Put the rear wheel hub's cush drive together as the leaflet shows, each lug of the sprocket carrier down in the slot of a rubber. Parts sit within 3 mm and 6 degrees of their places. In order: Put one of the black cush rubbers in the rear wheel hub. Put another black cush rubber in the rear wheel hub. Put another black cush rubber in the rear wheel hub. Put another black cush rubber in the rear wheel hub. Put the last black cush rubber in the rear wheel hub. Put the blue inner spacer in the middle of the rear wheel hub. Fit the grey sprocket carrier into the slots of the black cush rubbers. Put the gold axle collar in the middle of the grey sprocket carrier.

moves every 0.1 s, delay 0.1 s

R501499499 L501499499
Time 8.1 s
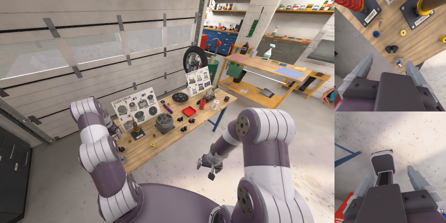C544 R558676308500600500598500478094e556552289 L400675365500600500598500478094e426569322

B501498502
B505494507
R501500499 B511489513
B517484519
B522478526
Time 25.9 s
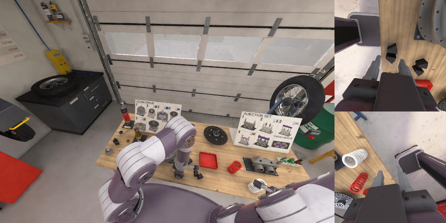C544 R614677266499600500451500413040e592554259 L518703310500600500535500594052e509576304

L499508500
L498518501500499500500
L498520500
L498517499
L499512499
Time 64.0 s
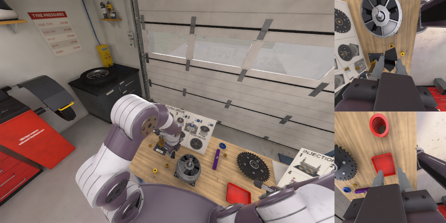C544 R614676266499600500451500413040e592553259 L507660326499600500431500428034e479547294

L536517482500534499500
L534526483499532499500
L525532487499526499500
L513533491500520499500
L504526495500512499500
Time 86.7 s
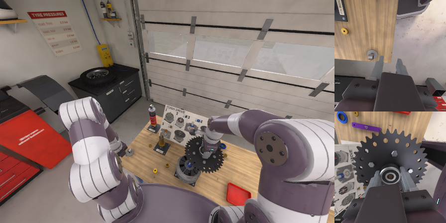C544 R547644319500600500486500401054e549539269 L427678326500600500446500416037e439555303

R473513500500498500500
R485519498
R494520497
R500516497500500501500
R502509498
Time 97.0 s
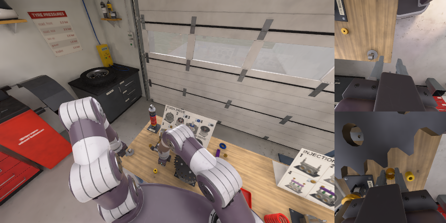C544 R493708329500600500468500405026e511588304 L427678326500600500446500416037e439555303

hold
R501489499
R501477499
R502463500
R504454500
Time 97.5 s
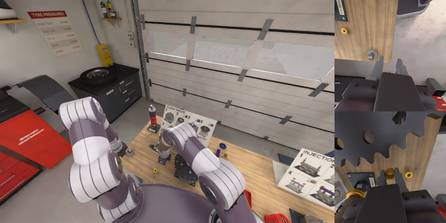C544 R494701329500600500468500405026e512584302 L427678326500600500446500416037e439555303

R511451498500500499500
R518452496
R526454494
R532455491
R535460490
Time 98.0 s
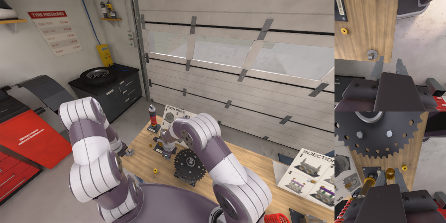C544 R502676328500600501468501405026e522563294 L427678326500600500446500416037e439555303

R535463490
R537466490
R540469490
R544480489
R544493488
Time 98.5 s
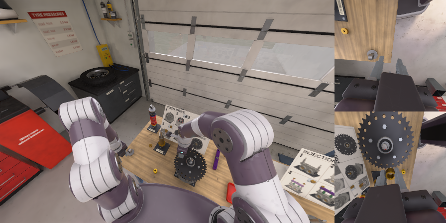C544 R522658323499600501468501405026e537548282 L427678326500600500446500416037e439555303

R536508491
R524518495
R512519498
R504513499
R501506499
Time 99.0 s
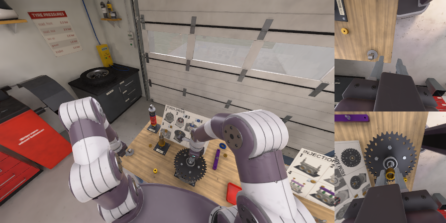C544 R535664320500600500468500405026e543548282 L427678326500600500446500416037e439555303

R501501499
hold
hold
hold
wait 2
R501501497
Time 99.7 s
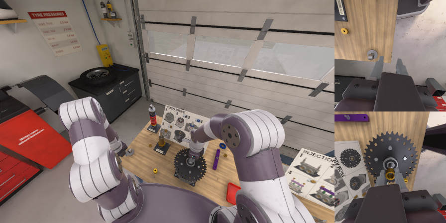C544 R535665320500600500468500405026e543548283 L427678326500600500446500416037e439555303

R502503495
R502504496
R502505498
R502508499
R502510499
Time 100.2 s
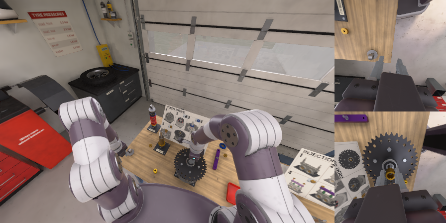C544 R536667319500600500468500405026e543549284 L427678326500600500446500416037e439555304

R502507498
hold
hold
hold
R501507498
R501514499
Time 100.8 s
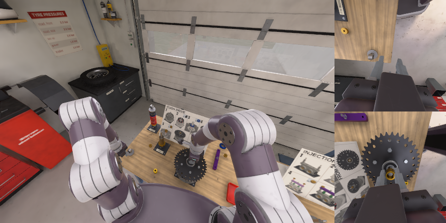C544 R536670319500600501468501405026e543551286 L427678326500600500446500416037e439555303

R502514499
R502510499
R502506499
hold
hold
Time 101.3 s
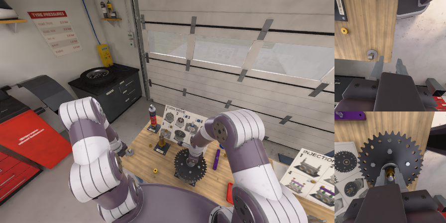C544 R536675319500600500468500405026e542555290 L427678326500600500446500416037e439555303

hold
R502501499500500500515
hold
hold
hold
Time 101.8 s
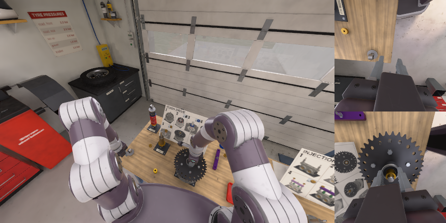C544 R536676319500600500468500405040e542555290 L427678326500600500446500416037e439555303

R500497499
R500489499
R501478498
R502465497
R502456493
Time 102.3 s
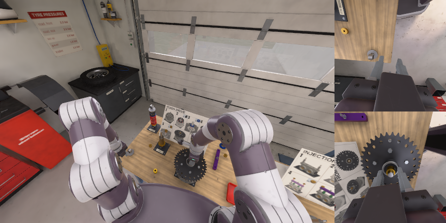C544 R536669319500600501468501405040e543552287 L427678326500600500446500416037e439555303

R504454485
R505459478
R505469477
R504479479
R502489487
